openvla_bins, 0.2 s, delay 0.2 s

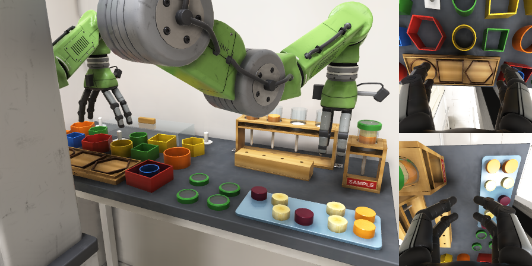R 298 28 719, 2 95 32, -44 30 -85, 30, tips 18 -23 147, 18 23 147, -18 23 147, -18 -23 147. L -277 -41 941, 2 95 31, 90 12 -43, 126, tips 18 74 147, 18 -74 147, -18 -74 147, -18 74 147. Base. Camera 387, -2 -95 -31

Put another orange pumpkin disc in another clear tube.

137 150 105 128 128 128 61 128 128 128 128 128 128 128 128 128 128 128 128 128 128 128 128 128 128 255 128 128 128 128 128 128 128 128 128 128 128 128 128 128 128
